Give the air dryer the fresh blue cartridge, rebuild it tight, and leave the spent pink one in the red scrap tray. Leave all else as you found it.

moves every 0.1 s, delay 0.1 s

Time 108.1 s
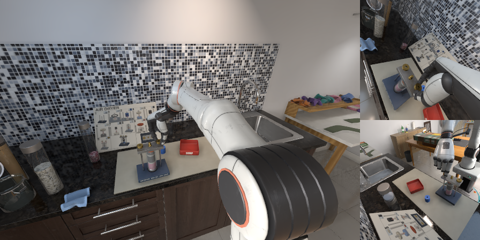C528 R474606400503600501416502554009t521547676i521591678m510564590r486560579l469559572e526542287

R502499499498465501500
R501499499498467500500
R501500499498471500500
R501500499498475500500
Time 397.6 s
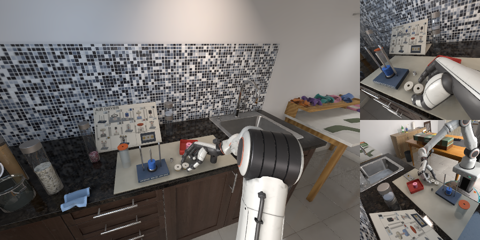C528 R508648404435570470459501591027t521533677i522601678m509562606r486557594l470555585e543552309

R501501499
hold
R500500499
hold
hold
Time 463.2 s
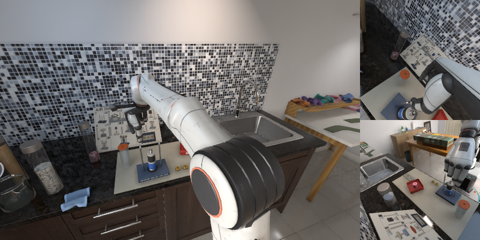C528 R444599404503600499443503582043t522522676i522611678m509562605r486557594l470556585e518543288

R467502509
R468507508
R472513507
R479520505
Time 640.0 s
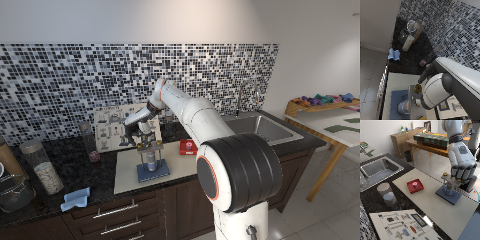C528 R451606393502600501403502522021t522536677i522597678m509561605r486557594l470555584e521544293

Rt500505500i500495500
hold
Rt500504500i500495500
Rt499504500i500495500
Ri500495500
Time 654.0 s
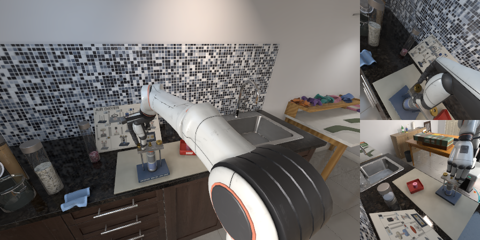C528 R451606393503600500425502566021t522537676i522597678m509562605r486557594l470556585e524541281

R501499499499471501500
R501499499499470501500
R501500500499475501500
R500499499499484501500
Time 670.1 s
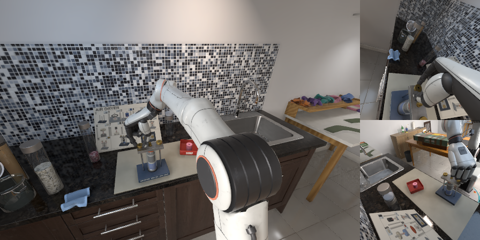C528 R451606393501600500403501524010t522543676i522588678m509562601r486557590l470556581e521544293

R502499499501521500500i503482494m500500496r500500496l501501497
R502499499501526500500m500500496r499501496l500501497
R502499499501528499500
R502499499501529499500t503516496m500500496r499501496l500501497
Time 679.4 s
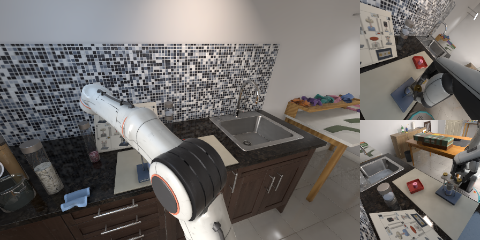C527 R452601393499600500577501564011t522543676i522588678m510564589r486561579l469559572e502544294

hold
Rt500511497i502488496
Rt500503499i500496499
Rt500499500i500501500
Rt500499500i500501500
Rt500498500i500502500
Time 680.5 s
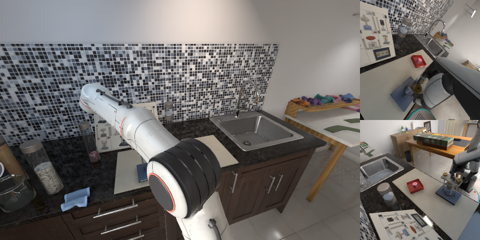C528 R452606394499600499579502562021t522537676i522596678m510561596r486559584l469557577e501550296

R502499499500499500500m499500508r500499506l501500503
R502499499500495500500m500500506r500500505l500500502
R501499499500490500500m500500503r500500503l500500502
R501498499500480500500m500501503r500500503l500500502
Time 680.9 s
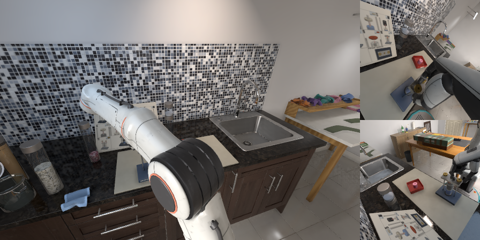C527 R452601393499600498574502568021t521536676i521597678m509561604r486558591l469556581e503544293

R502498499500471500500l501500502
R503498498500464501500r500499502l501500502
R502498498501460501500
R501498498501459502500l500499502
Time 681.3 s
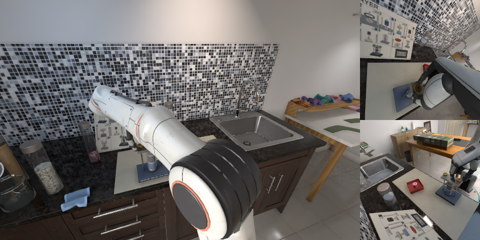C527 R452601393502600497529502596022t521536676i521597678m509562605r486557594l470557583e515538283

R501499499501460502500
R502498499501463502500
R502498499501467502500
R501498499501470502500
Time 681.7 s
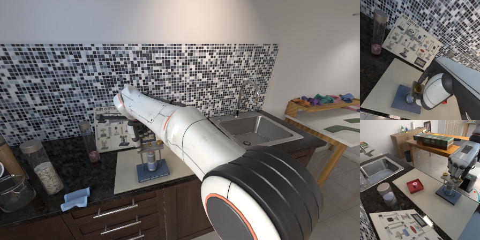C528 R451607394503600498479503598022t521536676i521597678m509562605r486557594l469556585e522541278

R501498499500472502500l501500500
R502498499500472502500
R502499500500472502500
R501499500500472502500
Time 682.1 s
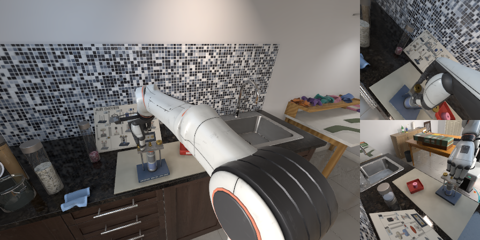C528 R451606393503600499435502576022t521536676i521597678m509562605r486557594l470556585e524541279

R500499500500472502500
R501499499499472501500
R501499499499471501500
R501499499499473501500
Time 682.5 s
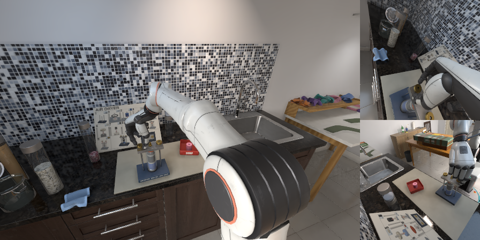C528 R451606393503600500412502547022t521536676i521597678m509562605r486557594l470556585e523542285

R501499500499481501500
R501499499499489501500
hold
R501499499
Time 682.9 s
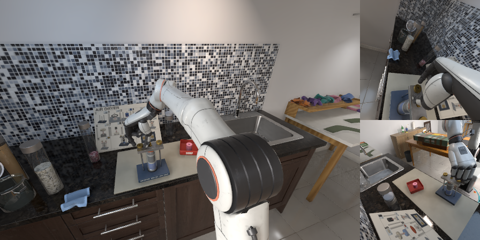C528 R451606393501600501403501522022t521536676i521597678m509562605r486557594l470556585e521544293

hold
hold
Rt500504501i500494500
hold
Rt500504500i500494500
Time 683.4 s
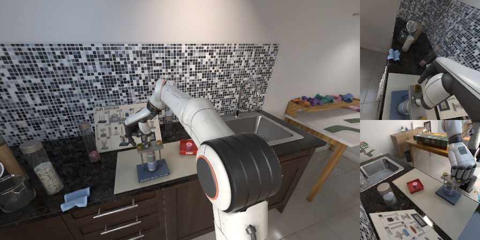C528 R451606393501600500403501523017t521539677i521593678m509562605r486557594l470556585e521545293

Rt500506500i501493500
Rt500506500i501494500
Rt500500499i500496500
Rt500506498i500493498m500500499r500500499l500500499
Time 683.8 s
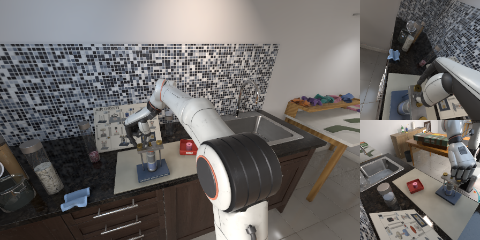C528 R451606393501600500403501523013t521541677i522589679m509562606r486557594l470556585e521545293

Rt501512496i502487495m500499495r500500496l500500496
Rt502519495i503482494l501500496
Rm500500495r500500496l501501496
R501499499500502500500m500500495r500500496l501501496
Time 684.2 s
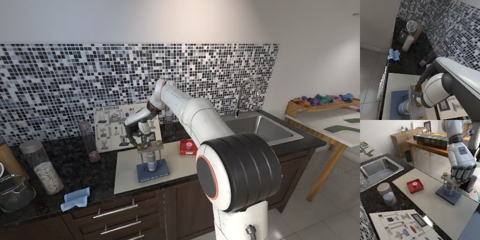C528 R451606393501600500403501523011t521542676i522587678m509561601r486557590l470556581e521545293

R501499499500505500500r500500496
R501499499500512500500m500500496r500501496l500501497
R501499499500520500500m500500496r500501496l500501497
R501499499501526500500
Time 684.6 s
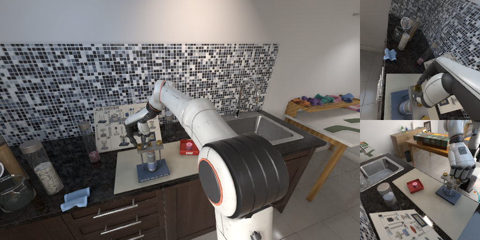C528 R451606393501600499408502540011t521542676i522587678m509562596r486557585l470557576e522543289

R501499499501528500500m500500496r500501496l500501497
R501499499501529500500m500500496l500501497
R502499499501529499500
R501499499501528499500m500501497r499502498l500501499
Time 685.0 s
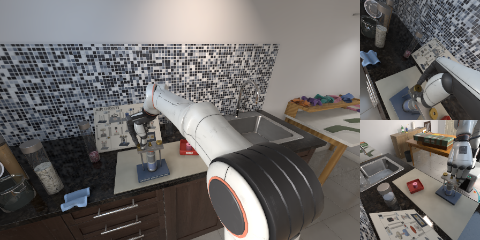C528 R451606394501600498434502575011t521543676i522588678m509562591r486558581l469559573e524541280

R501499499501528499500
R501498499501528499500
R501499499501528499500i502482494m500501499r500502499
R501499499501530499500
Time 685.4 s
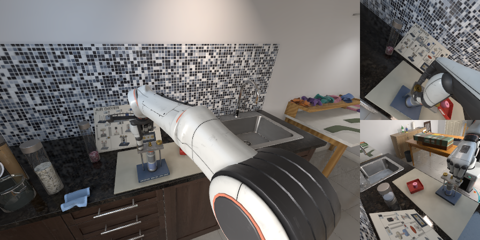C528 R451606394500600498472502596011t521543676i522588678m509563589r486560580l469559573e523541277

R501499499500532499500
R501499499500534498500
R501499499500536498500
R501499499500537498500
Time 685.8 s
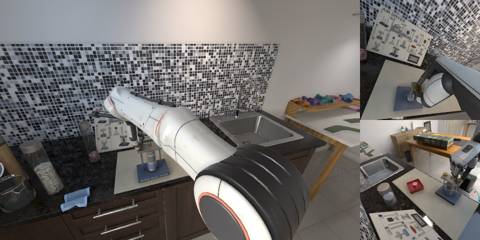C528 R452606394499600498517502599011t522543676i522588678m510564589r486561580l469559573e520541280

R501499500499536499500
R501499500499534499500
R501499499499530498500
R500499499499523498500
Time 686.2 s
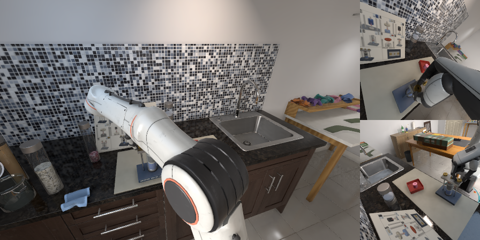C528 R452606394498600499569502572012t522543676i522588678m510564589r486561580l469559573e506547292

R501499499499515499500
R501499499499508500500
hold
R501499499
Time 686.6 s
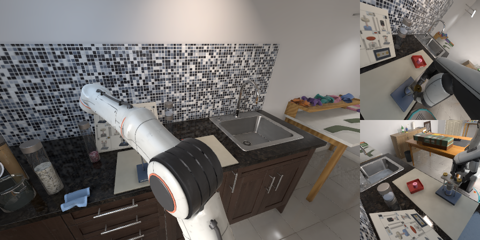C528 R452606394499600499579502561011t521543676i522588678m510564589r486561580l469559573e502550295

hold
Rt503516496i503483495
Rt501508498i501492498
Rt500499500i500501500
hold
Rt500498500i500501500
Rt500498500i500501500
Rt500496500i500502500
Rt500495500i499506499m500500503r500499502l500500503
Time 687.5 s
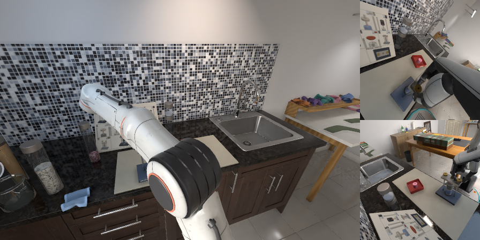C528 R452606394499600499579502562015t521541676i522591679m509564589r486561580l469559573e501550296

Rt500497500m500498510r500497509l501497507
Ri500504500m500499507r500498506l500498505
Rm499499511r500499504l501497507
R502499499500498500500r500498505l501499506
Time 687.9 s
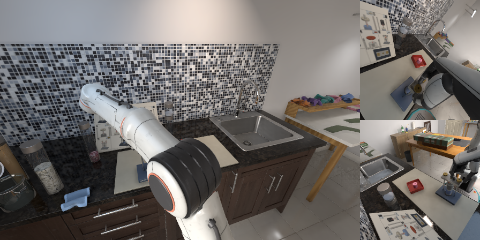C527 R452601393499600499579502562021t521537676i521597678m510562596r486558586l469557578e501545295

R502499499500493500500i500499500m499500507r500497505l501498504
R502498499500485500500r500498504l501500503
R502498499500475500500m500500503r500500503
R502498499501467501500
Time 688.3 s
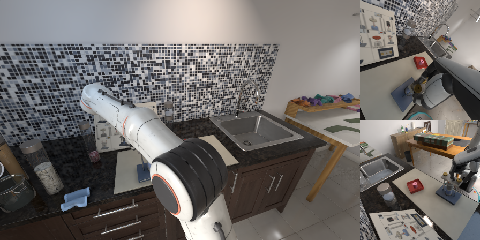C527 R452601393500600498567502574022t521537676i522597678m509562604r486556591l470555584e507542290

R501498499501462501500r500501502
R501498498501459501500
R502499498501459502500
R502498498501461502500
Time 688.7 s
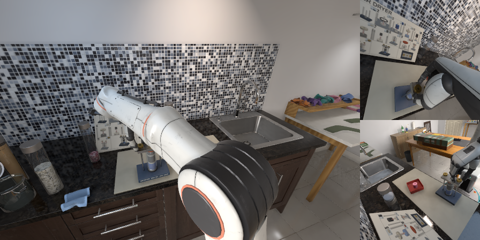C528 R452607394502600497522502597021t521537676i522597678m509562605r486557594l470556585e516542283

R501498499501466502500
R501498499501469502500
R502498499500470502500
R502498500500472502500
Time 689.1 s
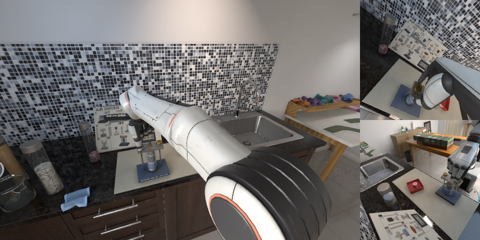C528 R451607394503600498468503595021t521537676i522597678m509562605r486557594l470556585e523541278

R502499500500472502500
R501499500500473502500
R501498500500473502500
R501499499500472501500
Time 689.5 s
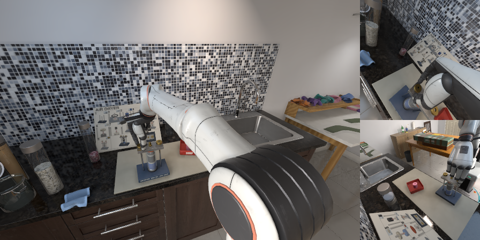C528 R451606394502600499427502569021t521537676i522597678m509562605r486557594l470556585e523541282

R501499499500471501500
R501499499499470501500
R501499499499476501500
R501500499499485501500
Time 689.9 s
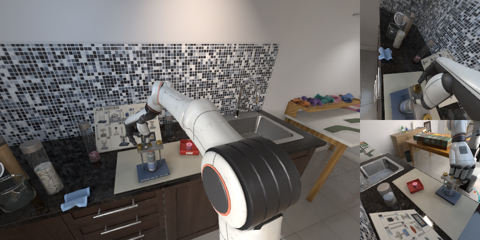C528 R451606393502600501405502532021t521537676i522597678m509562605r486557594l470556585e521544291

R501499499499493501500
R501499499
R501499499499500500500
hold
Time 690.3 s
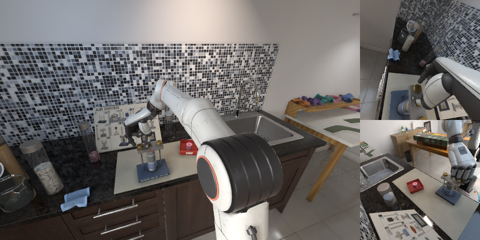C528 R451606393501600501403501522021t521537676i522597678m509562605r486557594l470556585e521544293

Rt501502500i500497500
Rt501505500i500494500
hold
Rt500504500i500494500
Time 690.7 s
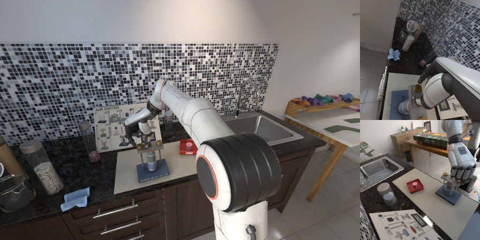C528 R451606393502600500403501523018t521539676i522595678m509562605r486557594l470556585e521545294

Rt500503500i500494500
Rt500504500i500494500
Rt500501500i500496499
Rt500508498i501490497m500500497r500501497l500500498
